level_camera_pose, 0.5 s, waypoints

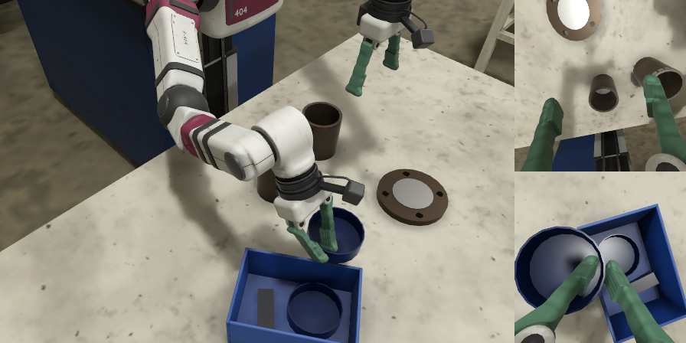R 113 618 418, 34 90 -28, -68 3 -74, 9. L 215 482 699, 0 100 0, -70 0 -71, 100. Camera 749, 1 73 69, 100 -1 0
R528654355534590472432503426009 L554621425500600500430500429100

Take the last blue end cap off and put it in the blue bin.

R518663336523587456411500454000
